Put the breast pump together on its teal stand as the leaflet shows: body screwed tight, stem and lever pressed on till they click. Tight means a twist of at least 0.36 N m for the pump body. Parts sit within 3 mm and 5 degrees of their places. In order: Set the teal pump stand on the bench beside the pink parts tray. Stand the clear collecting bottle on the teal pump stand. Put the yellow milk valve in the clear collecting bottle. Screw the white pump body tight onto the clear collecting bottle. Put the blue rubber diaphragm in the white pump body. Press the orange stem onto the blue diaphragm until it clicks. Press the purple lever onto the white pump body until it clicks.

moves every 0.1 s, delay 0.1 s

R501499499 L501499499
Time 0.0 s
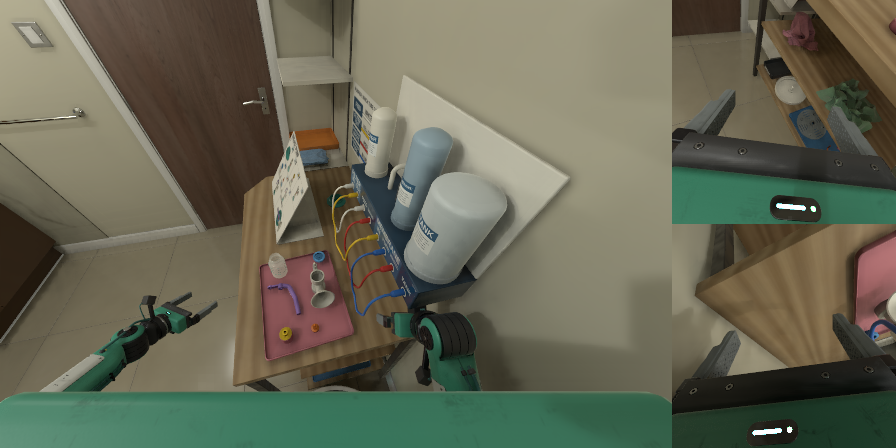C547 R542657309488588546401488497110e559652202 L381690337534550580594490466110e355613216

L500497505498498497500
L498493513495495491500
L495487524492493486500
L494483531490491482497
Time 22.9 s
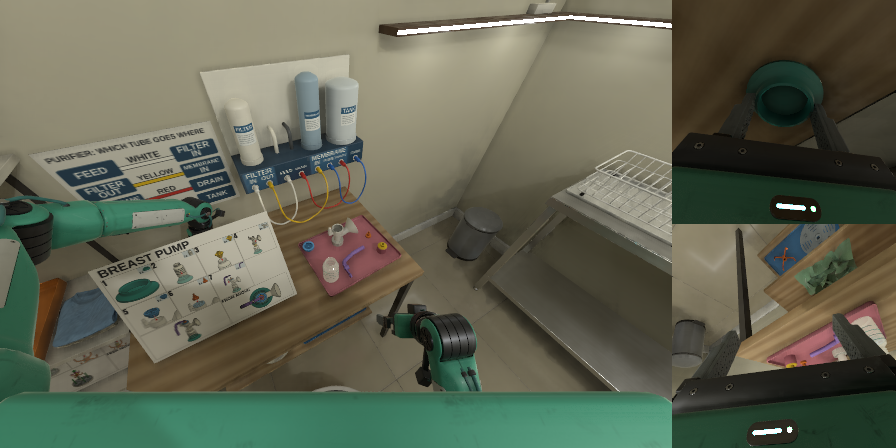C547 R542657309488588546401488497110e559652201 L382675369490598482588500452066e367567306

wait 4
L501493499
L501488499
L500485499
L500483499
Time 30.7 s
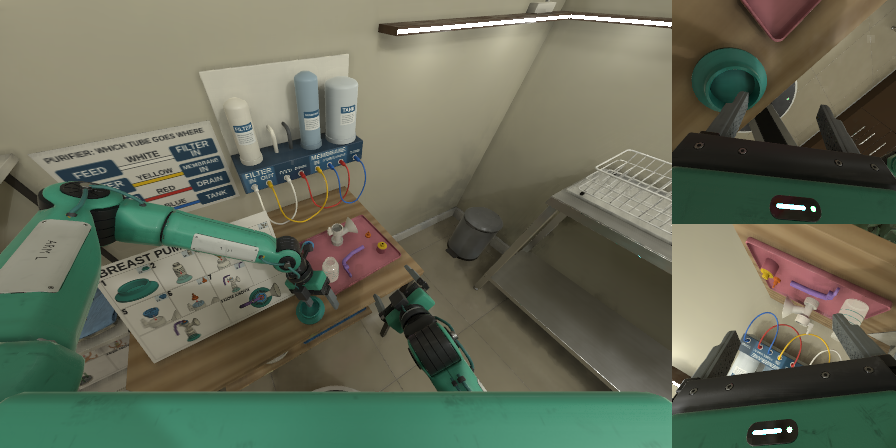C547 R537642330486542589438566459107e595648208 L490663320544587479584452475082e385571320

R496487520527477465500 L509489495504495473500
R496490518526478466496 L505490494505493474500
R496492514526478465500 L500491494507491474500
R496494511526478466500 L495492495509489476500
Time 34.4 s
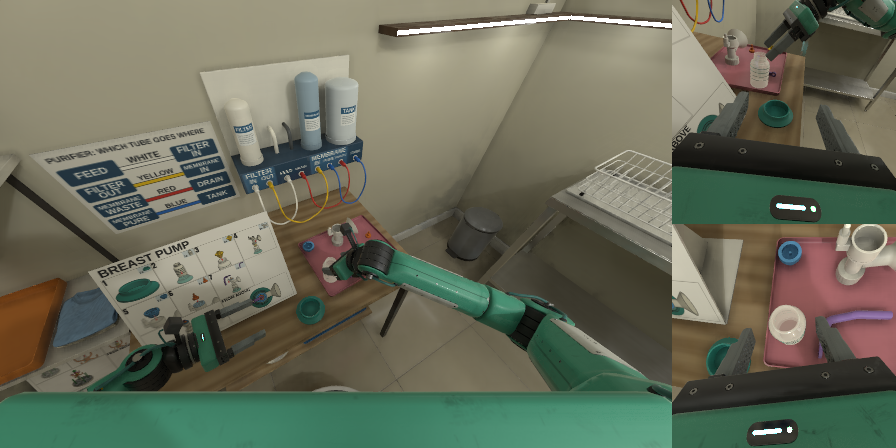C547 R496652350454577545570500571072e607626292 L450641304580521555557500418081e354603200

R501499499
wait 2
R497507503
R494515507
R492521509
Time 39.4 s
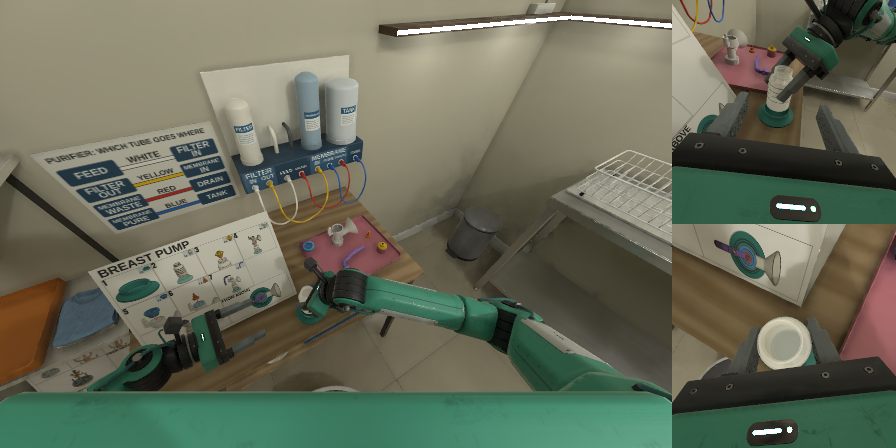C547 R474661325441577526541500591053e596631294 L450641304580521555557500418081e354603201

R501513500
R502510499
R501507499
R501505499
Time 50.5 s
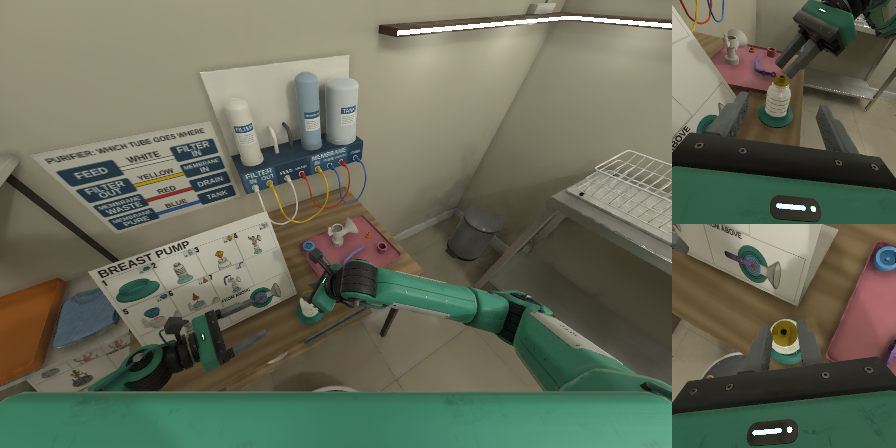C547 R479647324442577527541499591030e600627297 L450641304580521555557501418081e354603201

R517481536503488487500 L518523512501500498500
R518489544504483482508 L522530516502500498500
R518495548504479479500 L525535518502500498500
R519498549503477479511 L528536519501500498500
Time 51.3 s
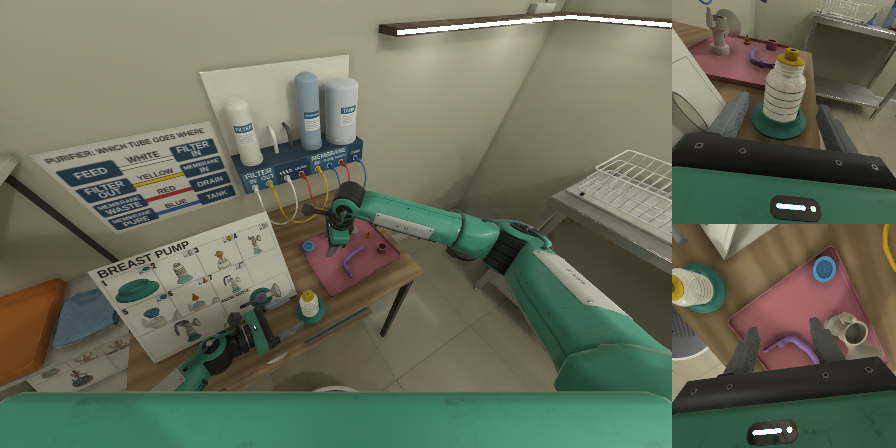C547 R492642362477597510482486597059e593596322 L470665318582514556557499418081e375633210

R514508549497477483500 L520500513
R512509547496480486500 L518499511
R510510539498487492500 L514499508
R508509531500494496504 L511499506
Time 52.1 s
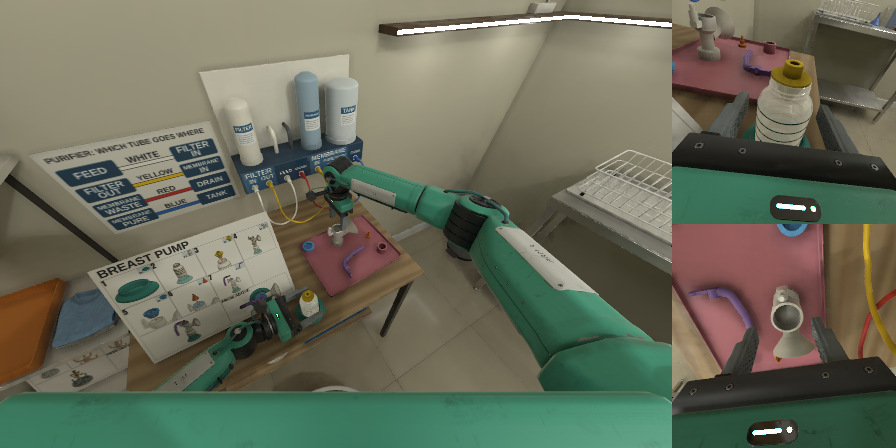C547 R500649391500600500448500585063e571585331 L482666325581514556557500418081e379639224

hold
R500499499500500500500
hold
R501499499
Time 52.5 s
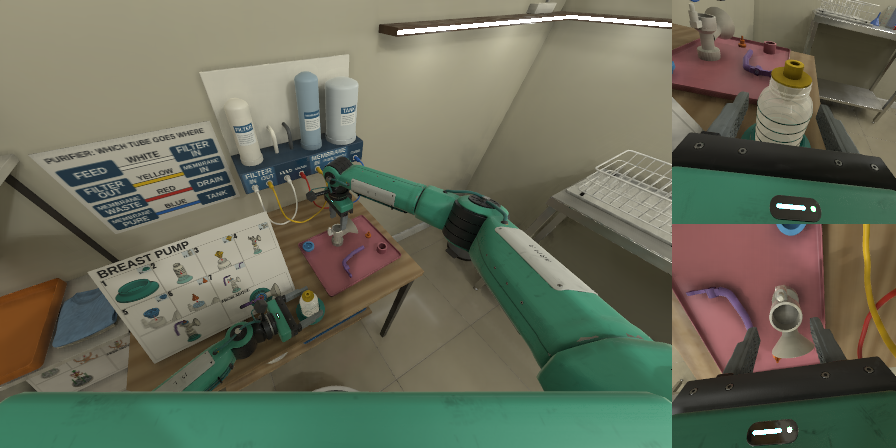C547 R500649391500600500448500585060e570585331 L482666325581514556557500418081e378639225

hold
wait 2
R501507500
R501515500
R500521500
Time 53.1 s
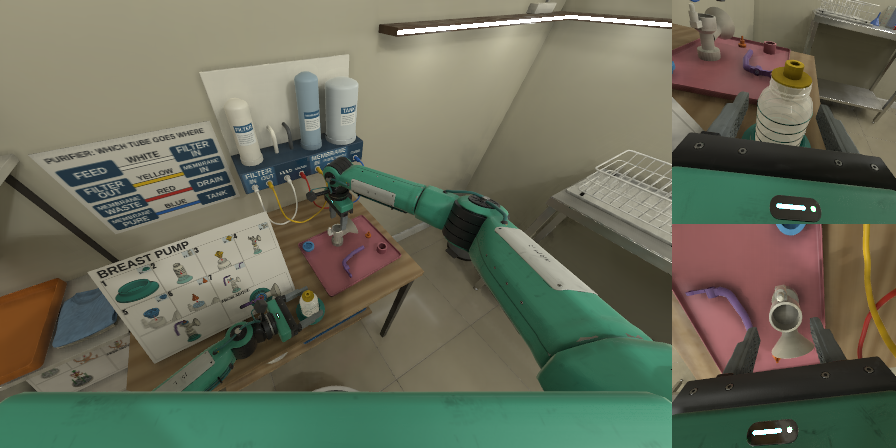C547 R500650391500600500448500585060e570586331 L482666325581514556557500418081e378639225

R500522500
R501519499
R501513498
R501508498
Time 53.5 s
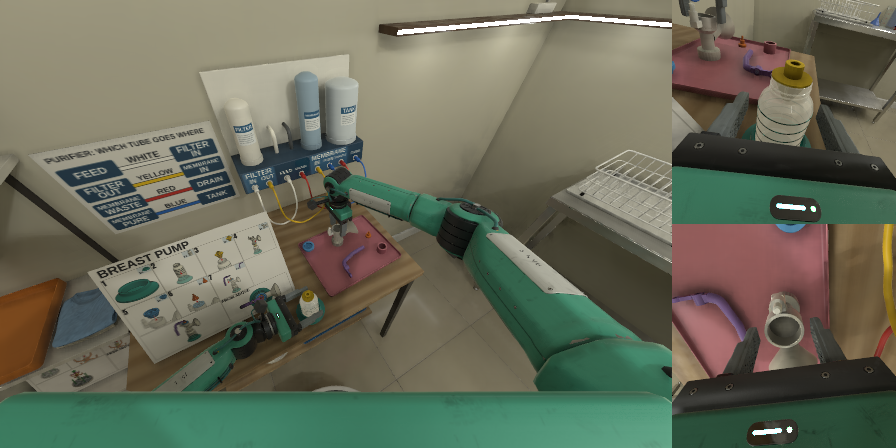C547 R500659392500600500448500585060e568590329 L482666325581514556557500418081e379639224

R501506498
R502503499
R501502499
hold
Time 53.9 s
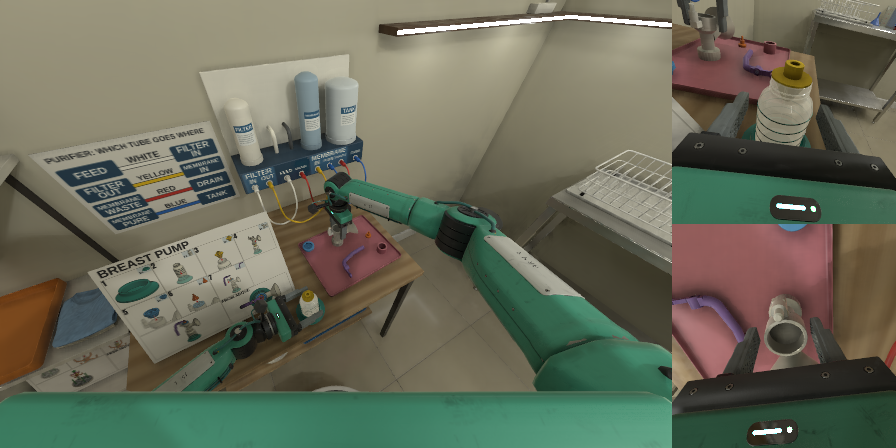C547 R500663391500600500448500585060e567591329 L482666325581514556557500418081e378639225

R501499499
R501498499500500500460 L501499499501500500460
R501499499500500500460 L501499499501500500460
R501499499500500500460 L501499499500500500460
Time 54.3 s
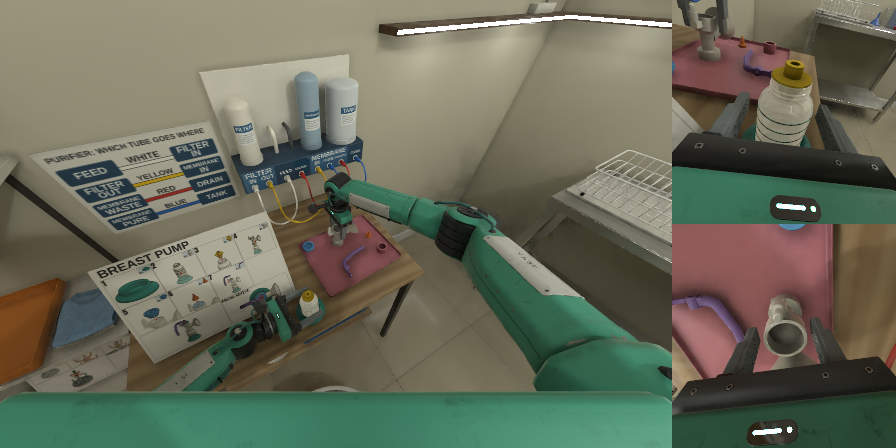C547 R500663391500600500448500585052e567591329 L482666325581514556557500418068e379639224

R501499499500500500490 L501499499500500500490
R501498499500500500490 L501499499500500500490
R501491499500499500490 L500499499500500500490
R501482499
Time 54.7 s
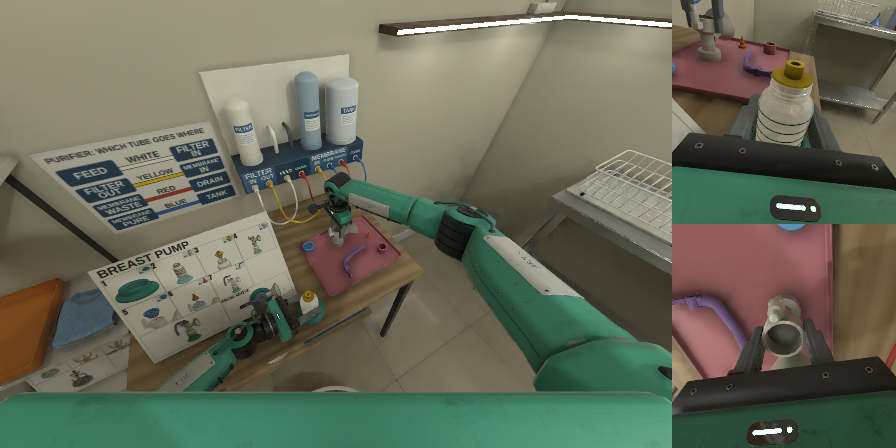C547 R500663391500600500448500585044e567591329 L482666325581514556557500418052e379639224

R501475499 L501499499
R501474498
R501482499
hold
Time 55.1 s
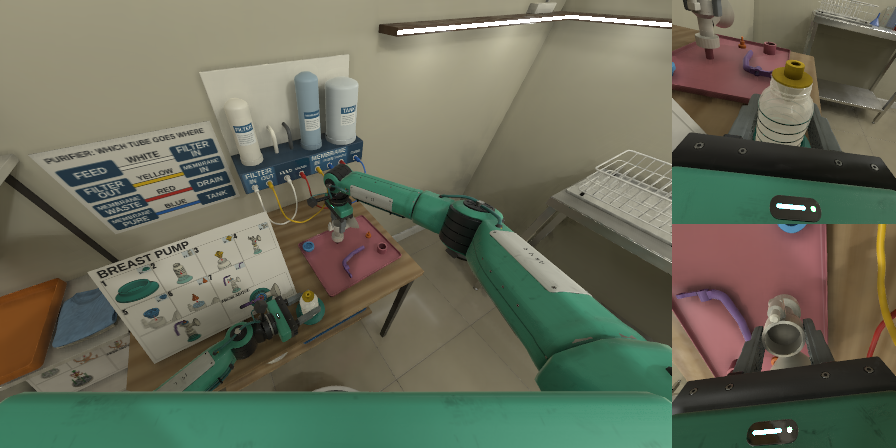C547 R500654391500600500447500585044e569587330 L482666325581514556557500418052e379639224

hold
hold
R498495490
R495491480501498500500
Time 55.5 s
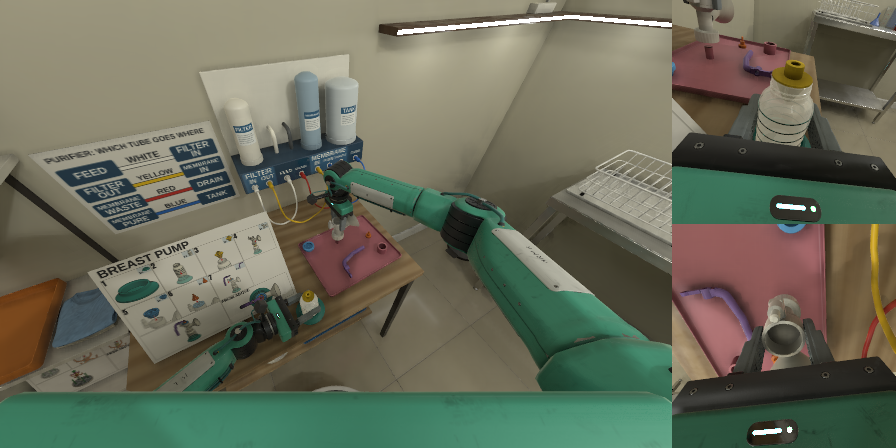C547 R500653391500600500447500585044e569586330 L482666325581514556557500418052e379639224

R493484470500490500500e513501498
R490478463500479501500
R487473460500467500500
R485470459500458500500
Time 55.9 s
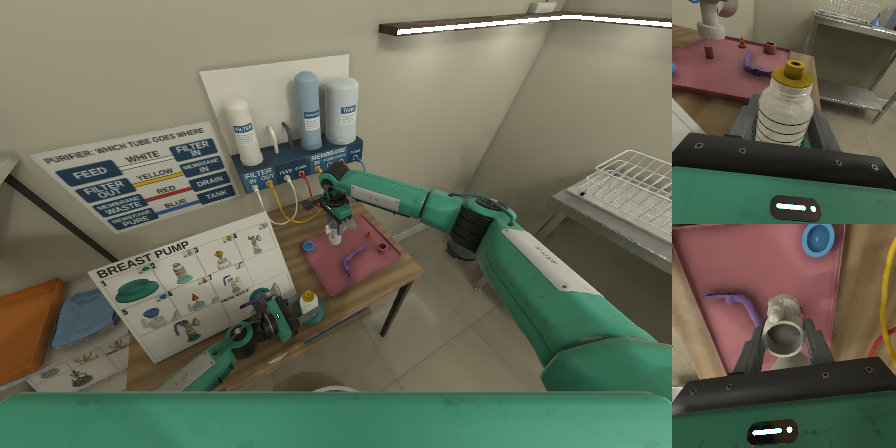C547 R497647380500600501435499576044e575586330 L482666325581514556557500418052e379639224

R486470458499454500500
R487471457499452500500
R487471456499451499500
R486473456500452499500
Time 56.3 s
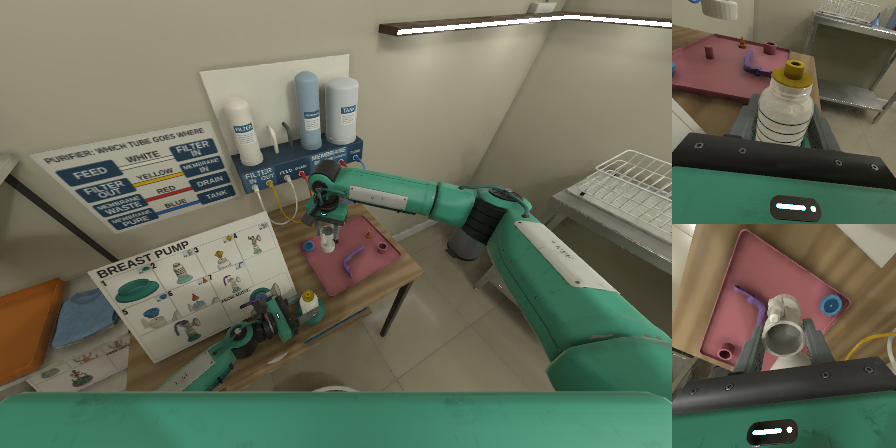C547 R490635363499600501402499521044e579579331 L482666325581514556557500418052e379639224

R484476454499452500500
R485481453499453500500
R484489450500454500500
R484498451500459500500
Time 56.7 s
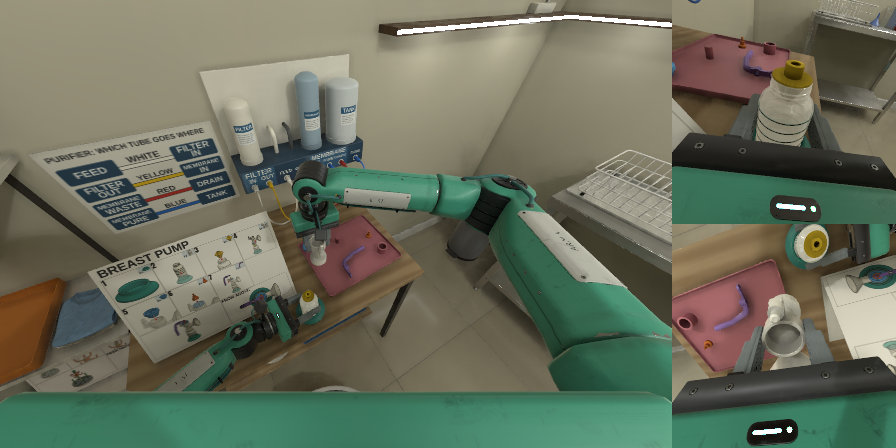C547 R484625344500600500412500453044e577573333 L482666325581514556557500418052e379639224

R486510456499469500500
R488519465499482500500e486515499
R494520477500492500500e491516498
R498517488
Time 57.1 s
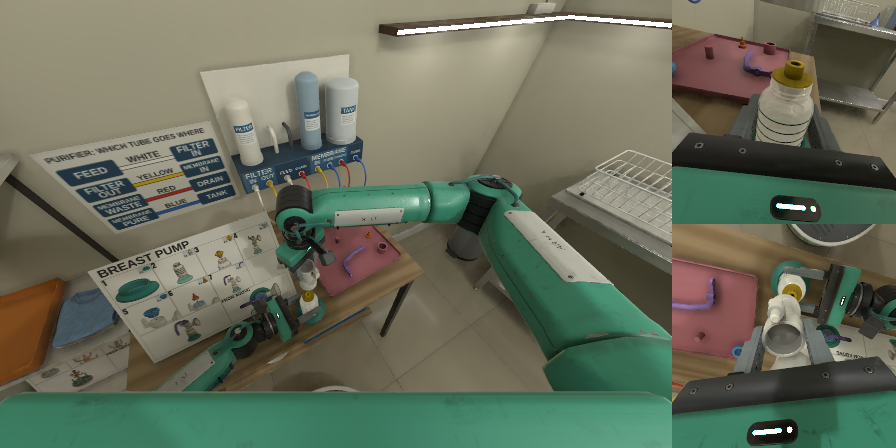C547 R478629326500600500442500419044e571575333 L482666326581514556557500418052e379639225

R502512496
R502508499
R502504499
R501502499
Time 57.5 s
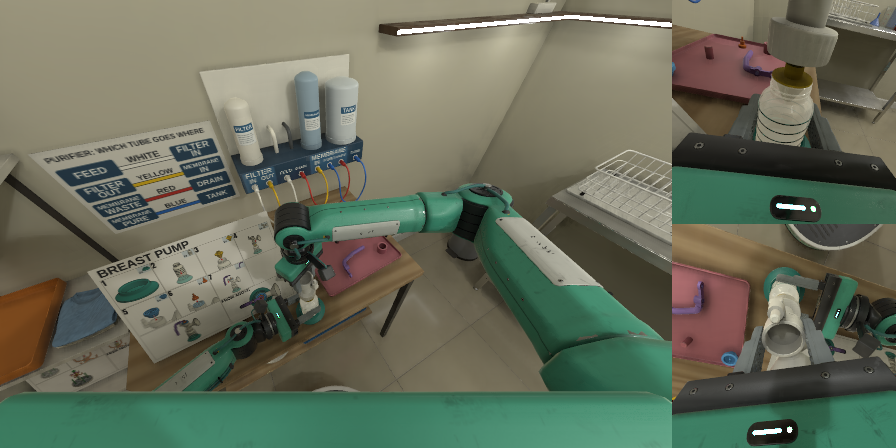C547 R477634323500600500444500417044e570579332 L482666325581514556557500418052e379639224

R501501499
hold
R501499499
hold
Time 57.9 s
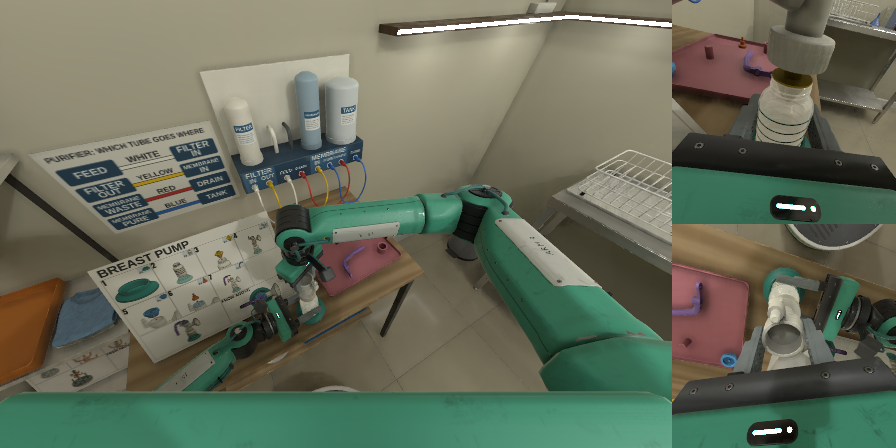C547 R478635323500600500444500417044e570580332 L482666325581514556557500418052e379639224

R501499499
R501501499500499500500
R501503500500498500500
R502504500500497500500
R502504499500497500500
R502503499500497500500
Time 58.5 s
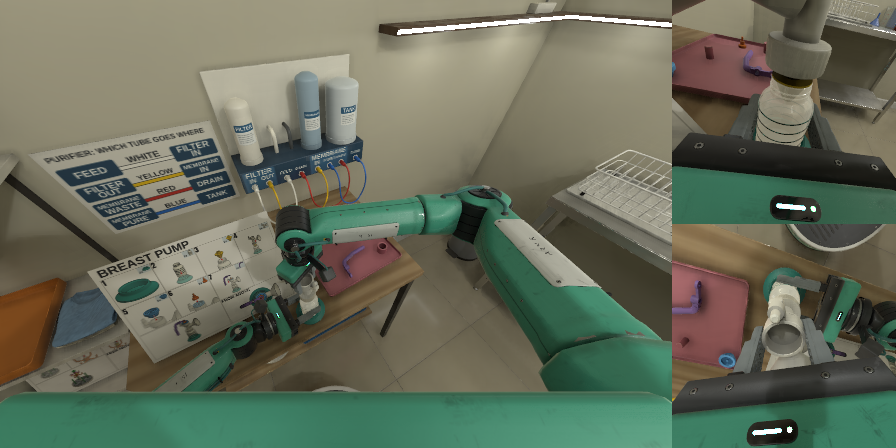C547 R478637323500600500446500416044e570580332 L482666325581514556557500418052e379639224

R501503499500495500500
R501503499500490500500
R501503498500485500500
R500502499500482500500
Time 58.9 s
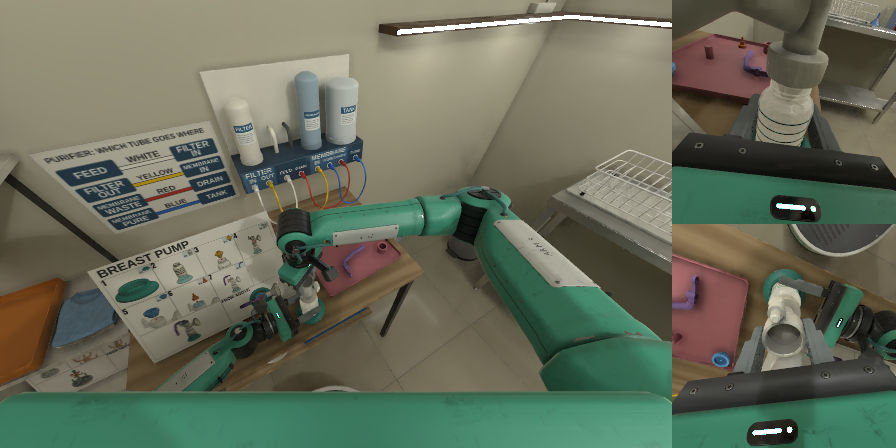C547 R478639323500600500454500411044e570580332 L482666325581514556557500418052e379639224

R500502499500481500500
R501502499500481501500
R501502499501481501500
R501501499501482500500
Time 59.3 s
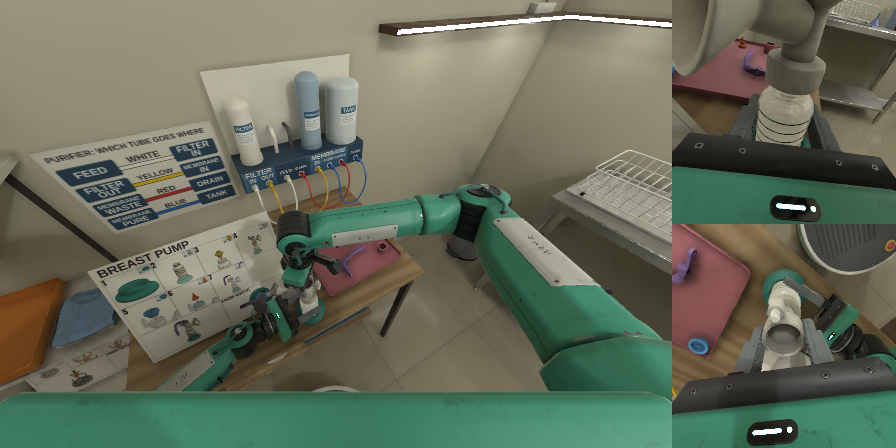C547 R478640323500600500480500402044e570579332 L482666325581514556557500418052e379639224

R501500499500483500500e499491502
R501499499500489500500
hold
hold
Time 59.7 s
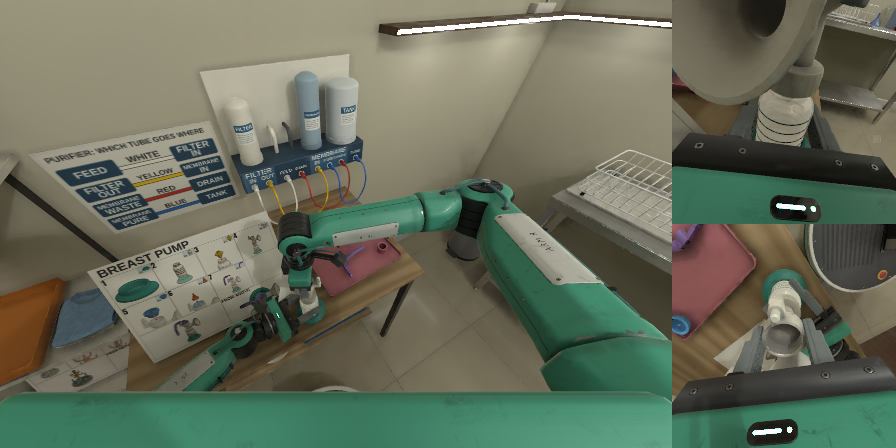C547 R478640323500600500503500400044e570576333 L482666326581514556557500418052e379639225

R501500499
R501502499
R501502499
R501502499500501500500
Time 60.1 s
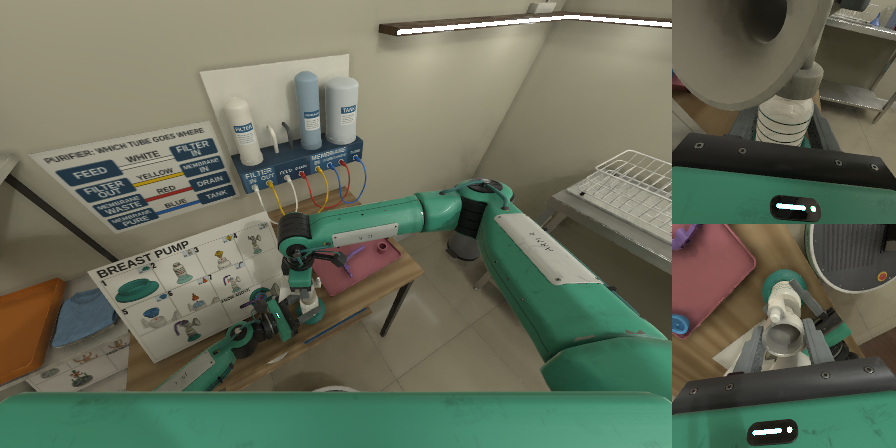C547 R478641323500600500503500400044e570576333 L482666326581514556557500418052e379639225

R502502499500508500500e500499500
R502502499500518500500
R501502499500534500500
R501502499500548500500
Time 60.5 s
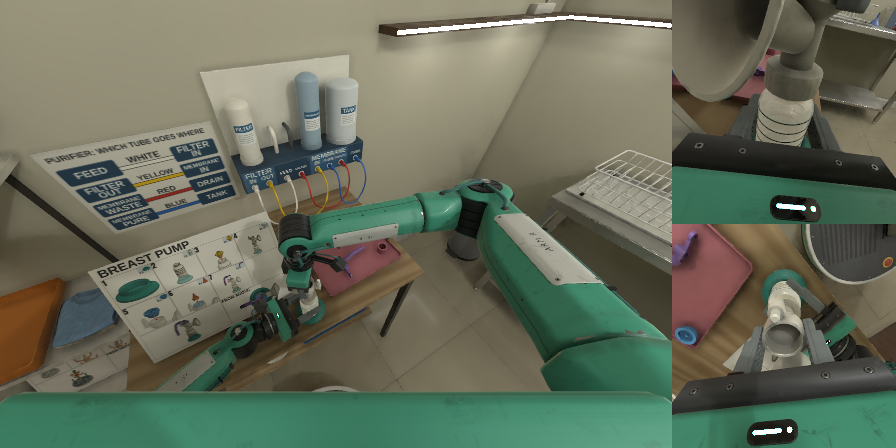C547 R478641323500600500485500401044e570576333 L482666326582514556557500418052e379639225

R501502500500555500500
R502502500500555500500
R502502499500555500500
R502502499500556501500e503518495
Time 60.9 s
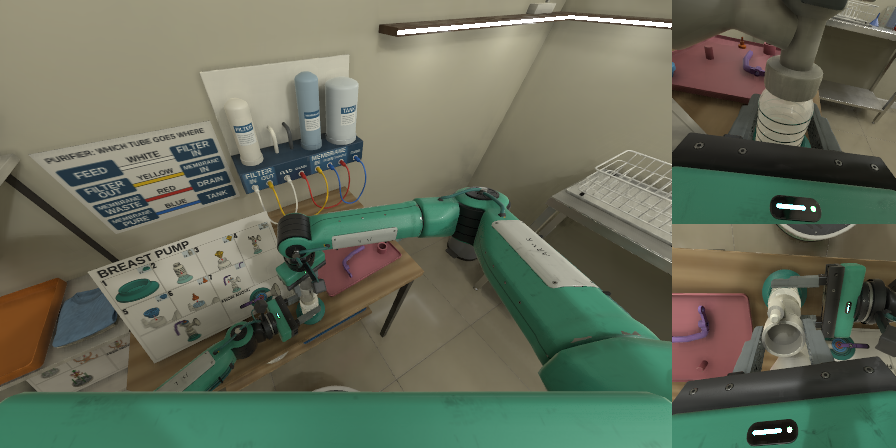C547 R478641323500600500420500441044e570581332 L482666326582513556557500418052e379639224

R501502499500556501500
R501502499500556501500
R501502499501555500500
R500502499501555500500e501520493
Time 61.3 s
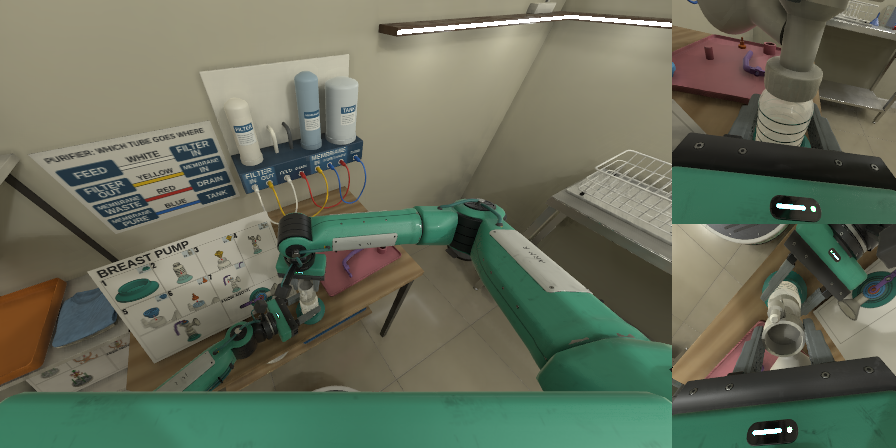C547 R478641323500600500401501517044e570587330 L482666326582513556557501418052e379639224

R500502500501556501500
R501501500501556501500
R501501500501557501500
R500501500501555501500
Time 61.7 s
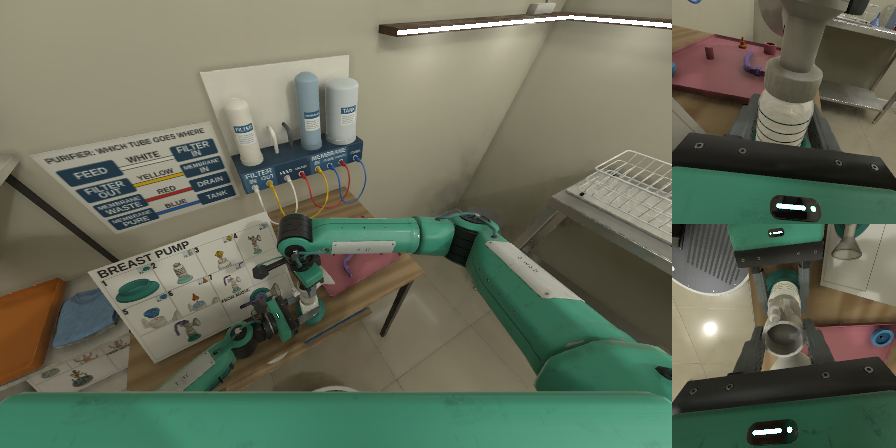C547 R478642323501600499445501583044e570595328 L482666326581514556557500418052e379639224

R500501500501556500500e500513495
R500501499501556500500e500506498
R501501500502556500500e501505498
R501501500502556500500e502500500
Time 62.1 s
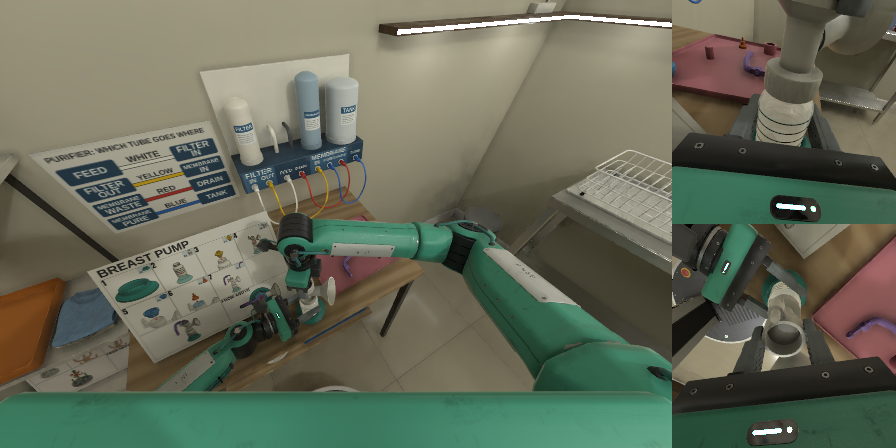C547 R478642323500600499522501598044e570599326 L482665326581513556557500418052e379639224

R501501500501556500500
R501501500501556500500e501499500
R501500500501555500500e500499500
R501500500501554500500e501495502
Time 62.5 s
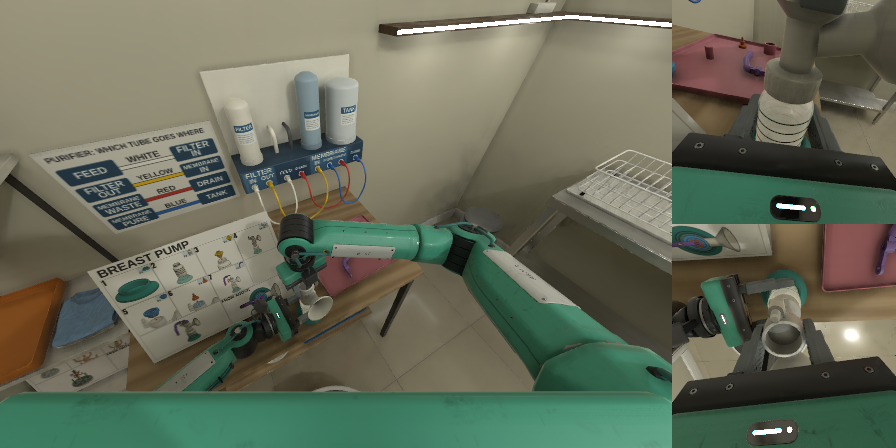C547 R478642323500600499586501551044e570600325 L482666326581514556557500418052e379639224

R501500500501546499500e500497502
R501500501501535499500
R501500501501520499500
R502500500501508500500 L500499499500500501515
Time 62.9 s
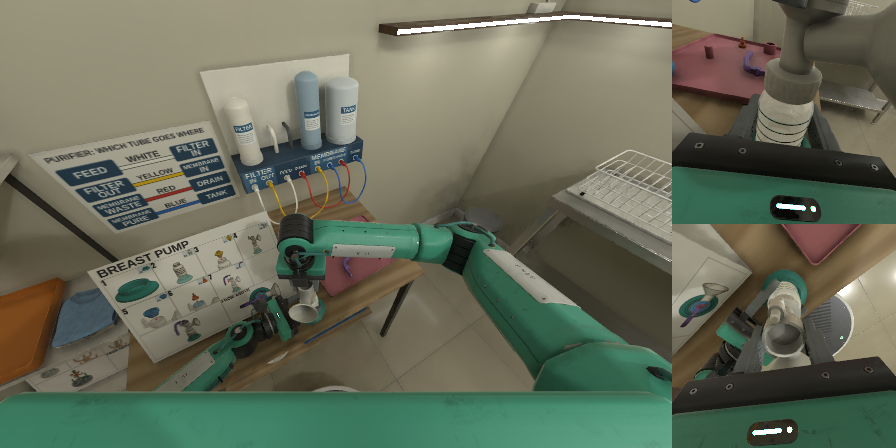C547 R478642323500600499600500494044e570600325 L482665326582514556557499418052e379639225

R502500500 L500500499501500501511
hold
L501500498
R501500500501498499500
